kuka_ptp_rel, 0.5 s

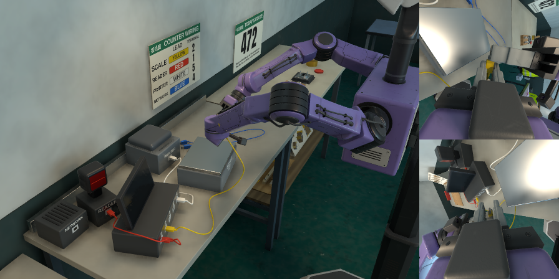R joints 107 1 62 71 -45 -29 68, 585 186 241, 27 67 -69, -1 -71 -70, 20. L joints 138 46 15 103 27 -38 -36, 553 201 230, 31 -74 -60, -28 -68 68, 16. Torso joints 847. Base. Camera -75 1326 992, 44 -73 -52, -85 -52 1

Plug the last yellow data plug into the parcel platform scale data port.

R: PTP_REL {A1 10.70, A2 7.65, A3 -3.71, A4 12.20, A5 3.05, A6 -3.19, A7 6.68}
R: GRIP(24.5)
L: PTP_REL {A1 1.17, A2 -3.80, A3 -2.09, A4 12.29, A5 -3.46, A6 19.76, A7 -4.42}
L: GRIP(0.0)
